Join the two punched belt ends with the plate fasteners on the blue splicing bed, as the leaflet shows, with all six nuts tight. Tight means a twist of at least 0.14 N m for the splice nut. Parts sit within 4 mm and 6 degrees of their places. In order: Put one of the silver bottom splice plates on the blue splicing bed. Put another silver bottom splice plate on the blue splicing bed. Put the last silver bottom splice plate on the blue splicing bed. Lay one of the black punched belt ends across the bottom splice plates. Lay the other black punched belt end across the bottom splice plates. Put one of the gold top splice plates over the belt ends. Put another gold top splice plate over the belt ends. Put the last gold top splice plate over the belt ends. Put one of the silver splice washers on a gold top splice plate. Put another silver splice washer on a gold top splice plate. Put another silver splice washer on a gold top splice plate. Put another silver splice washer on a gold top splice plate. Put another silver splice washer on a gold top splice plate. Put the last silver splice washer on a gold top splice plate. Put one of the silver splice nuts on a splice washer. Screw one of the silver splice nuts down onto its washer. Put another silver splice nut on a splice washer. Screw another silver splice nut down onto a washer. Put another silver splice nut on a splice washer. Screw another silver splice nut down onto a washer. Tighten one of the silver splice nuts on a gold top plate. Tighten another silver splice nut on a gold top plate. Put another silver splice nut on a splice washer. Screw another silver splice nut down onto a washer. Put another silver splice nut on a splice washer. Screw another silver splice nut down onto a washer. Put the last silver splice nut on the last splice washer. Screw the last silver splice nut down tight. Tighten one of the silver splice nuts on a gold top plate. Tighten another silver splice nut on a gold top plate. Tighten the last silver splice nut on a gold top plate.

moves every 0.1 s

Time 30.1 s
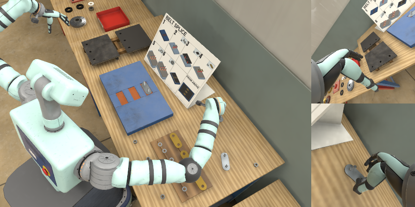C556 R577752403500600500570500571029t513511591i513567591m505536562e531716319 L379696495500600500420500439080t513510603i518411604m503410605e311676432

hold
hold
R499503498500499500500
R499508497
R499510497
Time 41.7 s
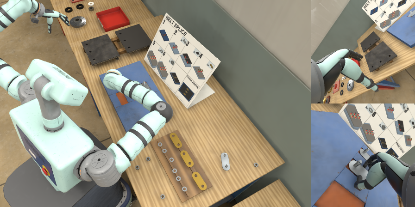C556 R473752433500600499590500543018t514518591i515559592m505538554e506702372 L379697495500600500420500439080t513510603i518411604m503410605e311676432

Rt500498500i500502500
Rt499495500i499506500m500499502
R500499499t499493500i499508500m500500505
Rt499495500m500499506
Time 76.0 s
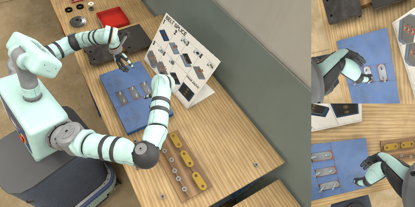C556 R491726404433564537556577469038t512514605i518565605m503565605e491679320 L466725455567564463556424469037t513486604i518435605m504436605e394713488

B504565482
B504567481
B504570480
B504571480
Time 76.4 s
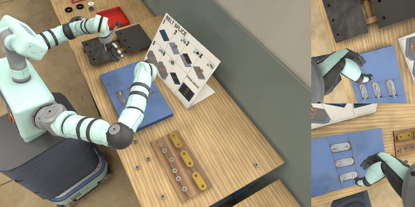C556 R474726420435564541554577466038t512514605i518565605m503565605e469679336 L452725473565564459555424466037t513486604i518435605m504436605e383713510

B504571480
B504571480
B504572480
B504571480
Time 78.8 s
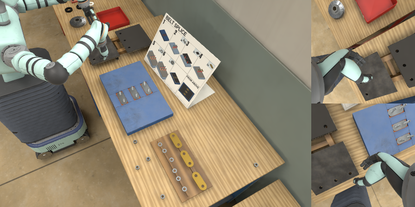C556 R425725483445564553546577455038t512514605i518565605m503565605e401679404 L414725539555564447546423455037t513486604i518435605m504436605e353713592

R498504503 L496504504
R498511504500499500500 L494510507
R498515504 L493514509500499500500
R498518504 L493517509
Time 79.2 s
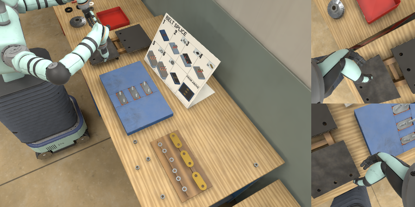C556 R425731485444564553546577456038t512514605i518565605m503565605e402680405 L412730542556564447547423456037t513486604i518435605m504436605e351717594

R498520502 L494521508
R499521501500499500500 L496523506
R499521500 L497523503
R498520499 L498523501
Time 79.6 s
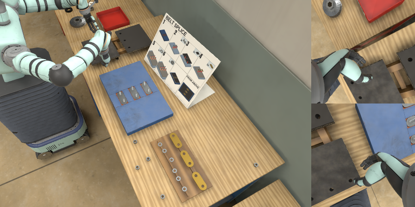C556 R425741485444564552546577456038t512514605i518565605m503565605e404684406 L411741544555564447547423456037t513486604i518435605m504436605e347726595

R498518500 L499520500e496523493
R499515501 L498517500e496520492
R499511502 L499514498
R497508503 L500510497
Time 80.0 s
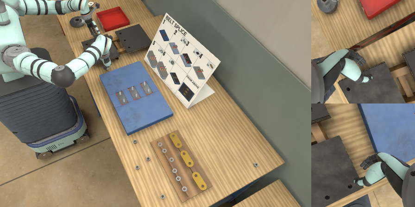C556 R425748485444564552546577456038t512514605i518565605m503565605e405687406 L411749543555564447547423456037t513486604i518435605m504436605e345734593

R496505505 L500507496
R497501505 L501503496
R498499503
hold
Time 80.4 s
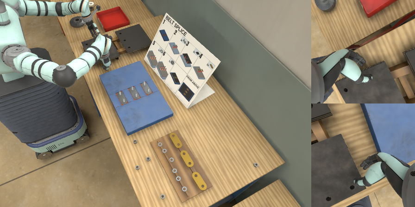C556 R424750487444564552546577456038t512514605i518565605m503565605e406687407 L412751542555564447547424456037t513486604i518435605m504436605e345736591

hold
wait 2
R497500503 L500499497
R495501506 L501499495
R495501506 L501499494
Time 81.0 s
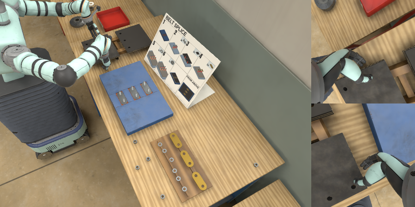C556 R423750488444564552546577456038t512514605i518565605m503565605e406688408 L412751541555564447547424456037t513486604i518435605m504436605e346736590

R495500506 L501499494
R494500506 L502498495
R494500506 L501498496
hold
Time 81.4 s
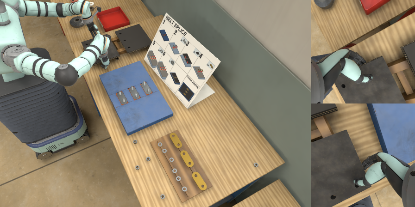C556 R422751490444564552546577456038t512514605i518565605m503565605e407688410 L413751539555564447547424456037t513486604i518435605m504436605e347736588

L499498499
hold
hold
Rt500503500i500497500m500497500 Lt500498500i500503500m500503500
Rt500505500i500495500m500495500 Lt500496500i500505500m500505500
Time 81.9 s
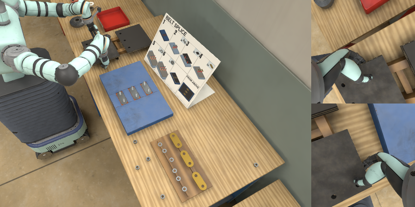C556 R421751491444564552546577456036t513515605i518563605m503564605e407688410 L414751538555564447547423456035t513485604i518437605m504437605e348736588

Rt500505500 Lt500496500
Rt500505500i500495500m500495500 Lt500496500i500505500m500505500
Rt500505500i500495500m500495500 Lt500497500i500505500m500505500
Rt500505500i500495500m500495500 Lt499497500i500505500m500505500
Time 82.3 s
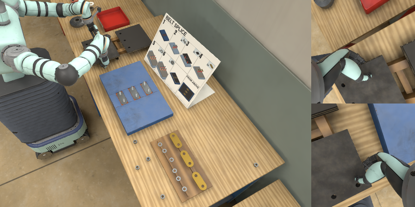C556 R421751491444564552546577456024t513521605i518557605m503557605e407688410 L414751538555564447547423456025t513481604i518443605m504443605e348736588

Rt500505500i500495500m500495500 Lt499497500i500505500m500505500
Rt500505500i500495500m500495500 Lt500497500i500505500m500505500
Rt500500499i500495500m500495500 Lt500496500i500499500m500503500
Ri500501500m500495500 Lt500496500i500499500m500499500
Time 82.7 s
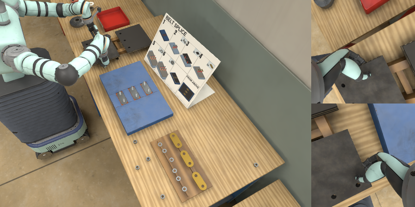C556 R421751491444564552546577456018t513523605i518554606m503552605e407688410 L414751538555564447547423456019t513477604i518445606m504447606e348736588

Rt500502500i500499500m500499500 Lt500496500
R498498501t501509498i500495498 Lt500496501
Rt501515496i500490497m500497498 Lt500496501
Rt502518494i499488496m500494497 Lt500499500i500502500m500501500
Rt501516495 Lt500494498i500506499m500504499
Lt501488495i500510497m500506498
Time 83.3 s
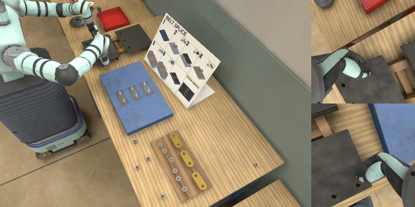C556 R421751491444564553546577456013t512526604i517552605m503551605e407688410 L414751538556564447547423456014t513473604i518446605m503446605e348736588

Ri500490497 Lt501484494i499511496m500506497
hold
Lt502485495i499510497m500506498
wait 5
R499496501 L498496500
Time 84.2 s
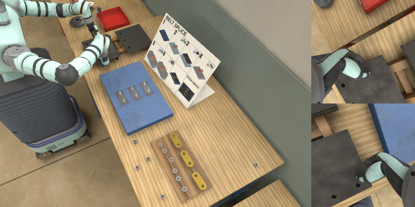C556 R421751491443563553546577456013t512526604i518552605m503551605e407688410 L414751538556564447547423456012t513472604i517447605m503447605e347736588

R499493501 L498494500
R498490501 L499490501
R498488501 L499488501
R499485500 L498485500
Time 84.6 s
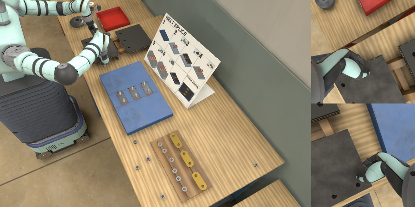C556 R421747491444564553546577456013t512526604i518552605m503551605e407687410 L414747538556564447546423456012t513472604i517447605m503447605e348734589

R498484500 L498484500
R498483500 L498483500
R499483500 L499482500
R498485500 L499484500
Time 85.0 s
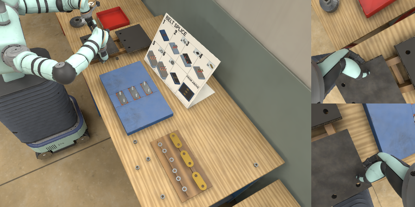C556 R421741491444564553546577456013t512526604i518552605m503551605e406684409 L414740538556564447546423456012t513472604i517447605m503447605e350727590

R498487501 L498487500
R498489501 L498489500
R498491501 L498492501e503498498
hold
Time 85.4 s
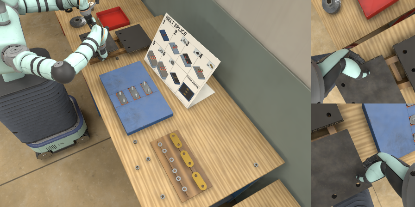C556 R421737491444563553546577456013t512526604i518552605m503551605e405683409 L414737538556564447546423456012t513471604i517447605m503447605e351724591

R499497500 L499497500
hold
hold
hold
L497498500500499500500
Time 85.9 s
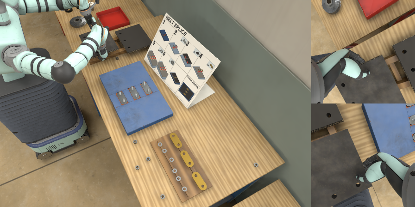C556 R421737491443563553546577456013t512526604i518552605m503551605e405683409 L414737538556564447546423456012t513471604i517447605m503447605e351725591

R499498501499499499500 L496498500500498500500
R500498501499497499500 L495498500501497501500
R501497501500496499500 L494498499501496501500
R502498501500495499500 L493497499500496500500
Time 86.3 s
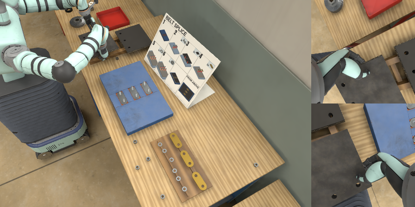C556 R422737491442564551548577458013t512526604i518552605m503551605e406683410 L412737538558564450548423458012t513471604i517446605m503447605e351724591

R502498502500494499500 L491497498500494500500
R502497503500493499500 L489498498501492501500
R502497503499492499500 L488497498501492501500
R503497503499490499500 L487498497500491501500
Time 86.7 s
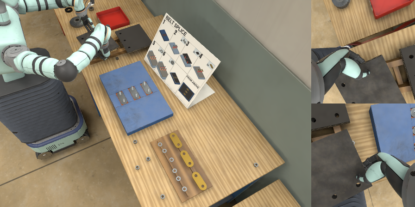C556 R423737492437564544552577463013t512526604i518552605m503551605e408684412 L409737537563564456552423463012t513471604i517446605m503447606e350722594

R504497504500489499500 L487498496500489501500
R504497504500489499500 L487497496500489500500
R503497504500489499500 L486496495500489500500
R502497505500489499500 L486497495500489501500
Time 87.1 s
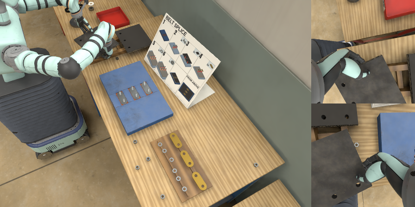C556 R425737493430564533558577473013t512526604i518552605m503551605e410685416 L403736535570564467557423473012t513471604i517446605m503447606e350718596

R503497505500489499500 L487497494500489501500t501486495m501507497
R503497506499489499500 L487498494500489501500
R502497506499489499500 L488498494500489501500
R502497506500489499500 L488498494500490501500
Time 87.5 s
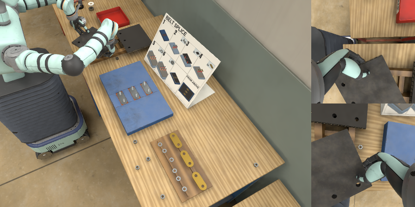C556 R427737495426564522561577481013t512526604i518552605m503551605e412686422 L399736533574564478561423482012t512471604i517446605m504447605e350713596

R502497506500489499500 L488497494500490501500e504492496
R502497507500489499500 L488497493501489501500e504492495
R502497507500489499500 L488497492500489501500e505489494
R501497507500489499500 L488497492500489501500
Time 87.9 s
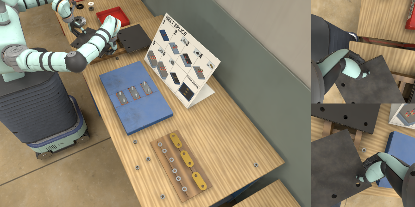C556 R429736497423564509563577492013t512526604i518552605m503551605e414687428 L395736531577564491563423492012t512471604i517446605m504447605e352708594

R501498508500489499500 L488498492500489501500
R501497509500489498500 L489497492500489501500
R500497508500489498500 L489497492500489501500
R499497508500490499500 L489497491500489501500
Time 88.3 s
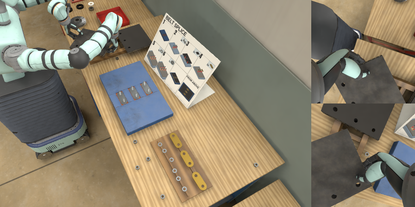C556 R430736500423564494564577505013t512526604i518552605m503551605e416688434 L390736527577564506564423505012t512471604i517446605m504447605e355702590

R499497509500490499500 L489497490500489501500
R500497509501489499500 L490497491500490501500
R500497509501489499500 L491498491500490501500
R499497509500489499500t503515495 L491498490499489501500
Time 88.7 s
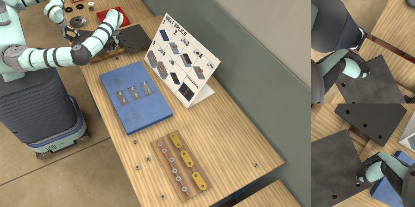C556 R430736504425564482562577515013t512526604i518552605m503551605e417689440 L386735523575564519562423515012t512471604i517446605m504447605e357695585

R498497510500489499500 L491497490499489501500
R497497510500489499500 L492497490500489501500
R497497510500489499500 L493497490500489500500e504494488
R497497510501489499500 L493497490500489500500
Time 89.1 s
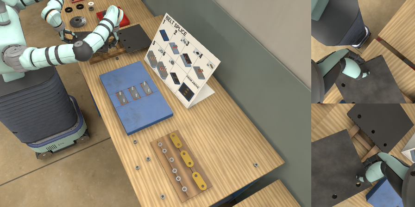C556 R430736508429564469558577525013t513527604i518552605m503551605e417689447 L383735519570564532558423526012t512471604i517446605m504447605e359690579

R496498509501489499500 L493497491499489501500
R495498509500489499500 L494497490499490501500
R495497510500489498500 L495497490499490501500
R495497509501490499500 L495497491499490501500t503487496
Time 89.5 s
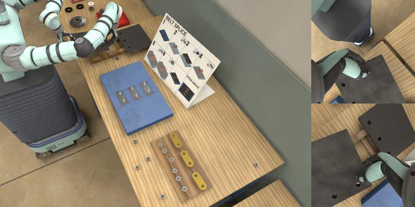C556 R429736511436564457553577535013t513527604i518552605m503552605e417690452 L381735515564564543553423535012t512471604i517446605m504447605e361685573

R495497508501491499500 L495497492500491500500
R495497507500492499500 L496498493500493500500
R495497505500494499500 L497498494499494501500
R496497505501495499500 L497498495499495501500
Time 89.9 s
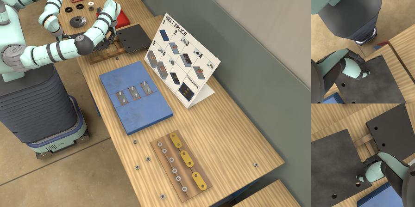C556 R428735514442564450549577541013t513527604i518552605m503552605e416690456 L380735511558564550549423541012t513471604i517446605m504447605e361682568

R496497504501496499500 L497498496499496500500
R497497502 L498498498499497500500
R498497502501499499500
L498498500499499501500
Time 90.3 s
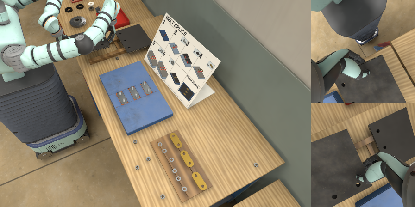C556 R427735515444564448547577544013t513527604i518552605m503552605e416690458 L380735510556564553547423544012t513471604i517446605m504447605e362681567

hold
R498497500
hold
hold
hold
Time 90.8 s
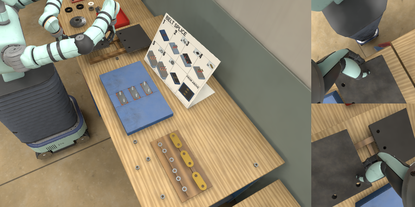C556 R427735515444564448547576544013t513527604i518552605m503552605e416690458 L379735510556564553547423544012t513471604i517446605m504447605e362681567

L499498500 B501498500
B502491501
B505481502
B508471503
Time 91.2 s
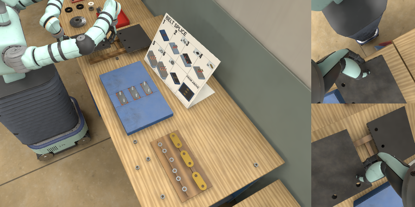C556 R430735512445564447547576544013t513527604i518552605m503552605e419690455 L383735507556564553546423545012t513471604i517446605m504447605e364681564

R502499496501499500500 B510462504
B512453504
R499498498 B514447505
B516442506
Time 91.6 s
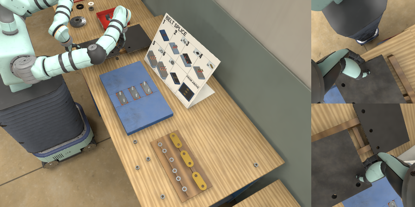C556 R445735497445564446546577545013t513527604i518552605m503552605e433690441 L398735491555564554546423545012t513471604i517446605m504447605e377681549

B517439506
B517437506
Rt501515495 B517436506
B517437506
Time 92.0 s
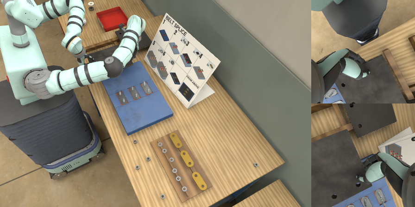C556 R464735478446564445545577546013t512527604i518552605m503552605e453690423 L417735471554564555545423546012t513471604i517446605m504447605e395681529

Lt501487495i500510497m499508496 B516440506
B515445506
B513451505
B511459504
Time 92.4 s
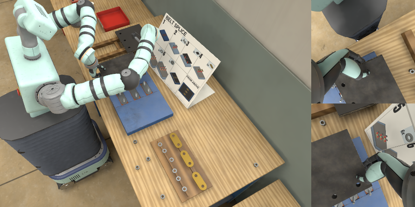C556 R479735464447564445544577547013t512527604i518552605m503552605e471690406 L432735456553564556545423546012t513471604i518446605m503447605e411681512

B509467503
B506476502
B503487502
hold
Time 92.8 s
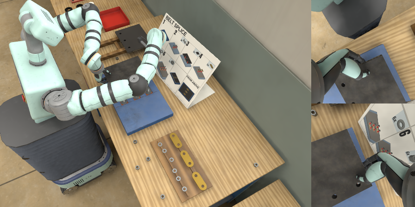C556 R487735457447564444544577547013t512527604i518552605m503552605e479690399 L440735449552564556544423547012t513471604i518446605m503447605e418681505

hold
hold
hold
hold
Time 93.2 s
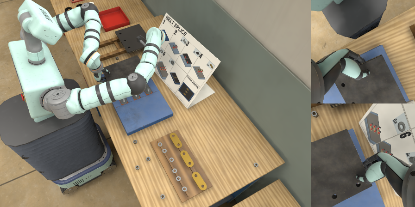C556 R486735457448564444544577547013t512527604i518552605m503552605e479690399 L439735449552564556544423547012t513471603i518446605m503447605e418681504

R499499499 L499499499
R498500500 L498501500
R498502501 L498503501
R499505500 L498504500
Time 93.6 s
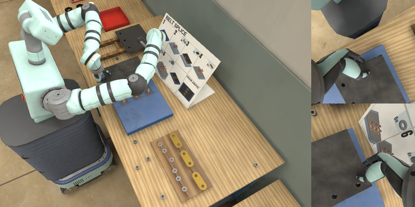C556 R486737457448564444544577547013t512527604i518552605m503552605e479691399 L439736449552564556544423547012t513471603i518446605m502447605e418682504

R499507499 L499506499
R500507498501501499500 L500508499499501500500
R500506498 L499507500
R499505499 L498505500
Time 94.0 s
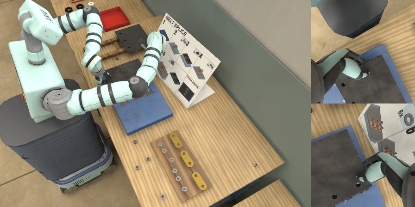C556 R487741457447564445544576547013t512527604i518552605m503552605e479693398 L440740449553564555544423547012t512471603i518446605m502447605e419685504

R499503500 L498503500
R499501500 L498502500
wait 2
R499497500
hold
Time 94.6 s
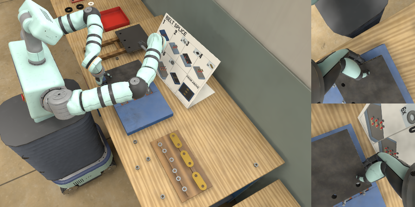C556 R487742456447564445544576547013t512527604i518552605m503552605e480694398 L440742449553564555544423547012t512471603i518446605m502447605e419686504

hold
R499498500 L499498499
hold
R499498499 L499499499
hold
